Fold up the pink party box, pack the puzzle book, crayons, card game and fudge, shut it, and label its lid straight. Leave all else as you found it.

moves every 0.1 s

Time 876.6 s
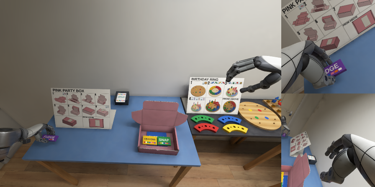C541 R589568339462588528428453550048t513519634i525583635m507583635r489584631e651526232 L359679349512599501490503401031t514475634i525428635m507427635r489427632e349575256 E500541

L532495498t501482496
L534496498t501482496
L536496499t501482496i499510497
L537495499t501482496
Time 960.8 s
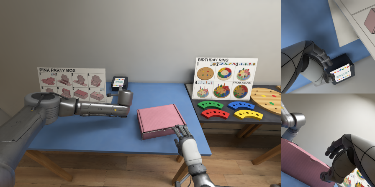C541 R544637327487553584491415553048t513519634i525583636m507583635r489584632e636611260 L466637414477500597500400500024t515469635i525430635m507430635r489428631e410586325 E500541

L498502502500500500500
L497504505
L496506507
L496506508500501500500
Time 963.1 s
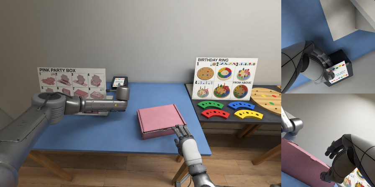C541 R544637327487553584491415553048t513519634i525583636m507583635r489584632e636611260 L462641428479500598500400500012t516463634i525434635m507435635r489433631e415586327 E500541

Lt500499500i500501500r500500501
Li500501500r500501500
Lr500501500
Lt502490498i500505499m500507497
Li500507498
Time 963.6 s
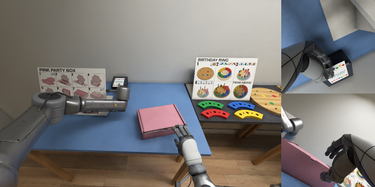C541 R544637327487553584491415553048t513519634i525583636m507583635r489584632e636611260 L462641428479500598500400500002t517457634i525439635m507440634r489436631e415586327 E500541

Li499507497m499507496
Lt501494498i499507497m499506496
Lt502491497i499507497
Lt502488496i499507497m500503499
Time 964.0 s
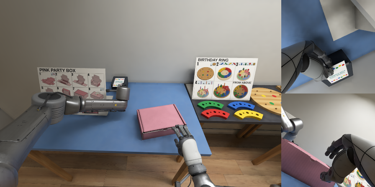C541 R544637327487553584491415553048t513519634i525583636m507583635r489584632e636611260 L462641428479500598500400500000t518455633i525442634m506446630r489436631e415586327 E500541

Lt502488496m500503499
Lt503487495m500504499
Lt503486494m500505498
Lt503485494i498507497m500505498
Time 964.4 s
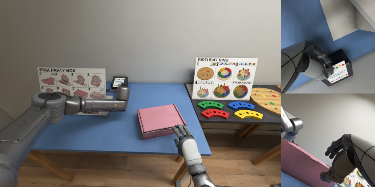C541 R544637327487553584491415553048t513519634i525583636m507583635r489584632e636611260 L462641428479500598500400500000t518454633i525442633m506447630r489436631e415586327 E500541

Lm500505497
hold
hold
Lt500499500i501504500m500493504
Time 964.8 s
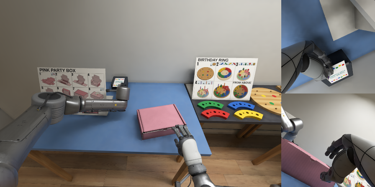C541 R544637327487553584491415553048t513519634i525583636m507583635r489584632e636611260 L462641428479500598500400500000t518454633i524442633m506448630r489436631e415586327 E500541

hold
Lt500499500
Li499506498m500494503
Li498507497m500499501
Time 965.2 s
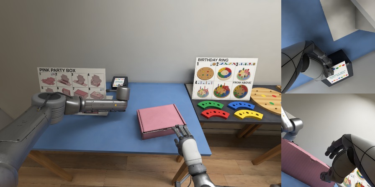C541 R544637327487553584491415553048t513519634i525583636m507583635r489584632e636611260 L462641428479500598500400500000t517456634i525443634m506439635r489436631e415587327 E500541

Lm500501500
hold
hold
hold
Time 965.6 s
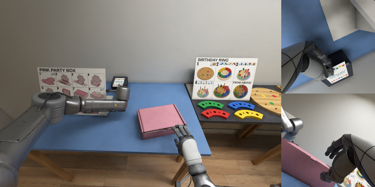C541 R544637327487553584491415553048t513519634i525583636m507583635r489584632e636611260 L462641428479500598500400500000t517457634i525444634m506441635r489436631e415586327 E500541

L500498499499500500500
L500496499
L500495499499500500500
L500494499498500500500
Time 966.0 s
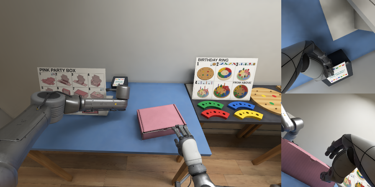C541 R544637327487553584491415553048t513519634i525583636m507583635r489584632e636611260 L462640428479502598500400502000t517457634i525444634m506441635r489436631e415586327 E500541

L500493500497500500500
L501493500497500500500
L500494499497500500500
L500494499497500500500t501497499i499502498
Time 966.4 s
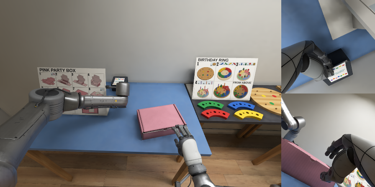C541 R544637327487553584491415553048t513519634i525583636m507583635r489584632e636611259 L462638428479506598500400507000t517457634i524445634m506441635r489433632e414583328 E500541

L500495499498500500500t500498499i499503498r500503499
Lt500499500i498504498
Lt500501500i498506497
Li499506498
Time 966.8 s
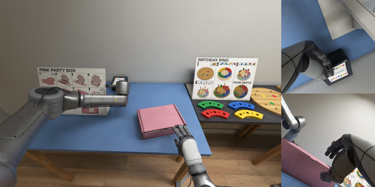C541 R544637327487553584491415553048t513519634i525583636m507583635r489584632e636611259 L462638428479508598501400508000t517458635i523446632m506441635r489432632e414582328 E500541

L500498498
L500499496
L499499495499500499500
L499498496i501498501
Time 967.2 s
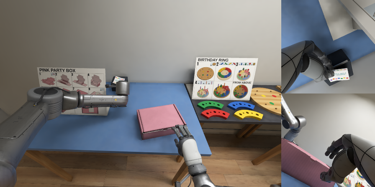C541 R544637327487553584491415553048t513519634i525583636m507583635r489584632e636611260 L462637427479509597500400509000t517460635i523448632m506441635r489436631e414581328 E500541

L499497498498499500500i501497501
L499496499497499500500t500499500i502496501
L500495499496500500500
L500493499496500500500i501500500
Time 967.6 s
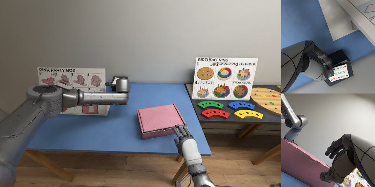C541 R544637327487553584491415553048t513519634i525583636m507583635r489584632e636611260 L462636427479513597500401513000t517459635i525444633m506441635r489436631e414580329 E500541

L499499499500500500500i499502499
Li498505499
Li498504499
Li498504499
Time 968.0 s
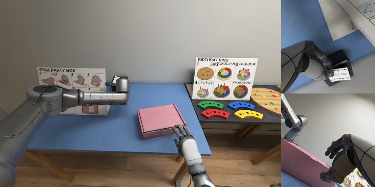C541 R544637327487553584491415553048t513519634i525583636m507583635r489584632e636611260 L462636427479512597500401513000t517460635i524447633m506441635r489436631e414580329 E500541

hold
Lt501493498
Lt502487496i501499500
Lt503483494i501497501
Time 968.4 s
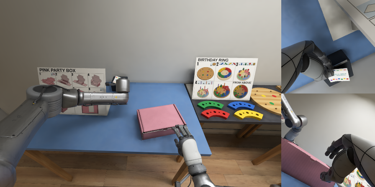C541 R544637327487553584491415553048t513519634i525583636m507583635r489584632e636611260 L462636427479512597500401513000t517456634i524445633m506441635r489436631e414580329 E500541

Lt503483493i502497500
Lt503484493
Li500506498m501501500
Lt501493497m501502499
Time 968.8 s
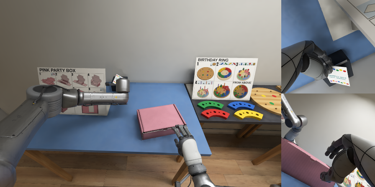C541 R544637327487553584491415553048t513519634i525583636m507583635r489584632e636611260 L462636427479512597500401513000t519448631i526439635m507440635r489436631e414580329 E500541

hold
hold
hold
R505492499499499500500t500503500i500497500m500497500r500497500 L501491495500500499500
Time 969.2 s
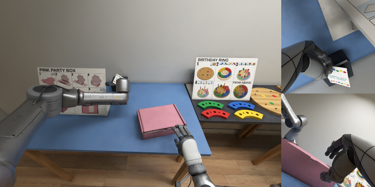C541 R544637327487554583491416553048t513519634i525583636m507583635r489584632e636611260 L462636427479513597500401513000t519449631i526440635m508441635r489436631e414580329 E500541

R511485498498498499500t501506500i500494500m500494500r500494500 L503483492500499498500
R513481498497497499500t501509500i500491500m500491500r500491500 L507483488500499498500
R512481500497497499500t502510500i500490500m500490500r500489500 L510487485500499498500
R513483504497497499500t502511500i500489500m500489500r500489500 L511489485500498497500
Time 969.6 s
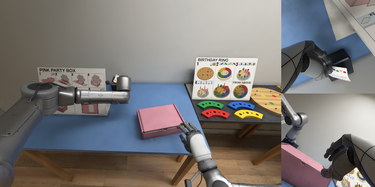C541 R549629327484558580487418556027t515529634i525572636m507572636r489572632e643600259 L466630422478513597497401513000t519449631i526440635m508441635r489436631e412577329 E500541

R513485508496497499500t500502499i500498499m500499499r500494500 L511489486499497496500
R513487511494496499500t501512497i499493498m500496499r500495500 L512491484499498496500
R512490513494494499500t500501500i500497500m500497500e513460506 L513493482500498497500
R511492516494494498500t500501501i500498501 L514494481500498497500
